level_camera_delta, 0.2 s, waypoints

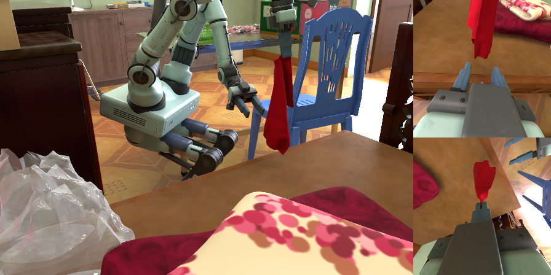R 236 202 1116, 13 99 -9, -10 11 99, 2. L 156 420 1213, 37 40 -84, -92 0 -40, 49. Camera 574, -1 39 92, 100 3 0

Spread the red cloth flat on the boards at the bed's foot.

R500500501500500500498 L520500490499521500497
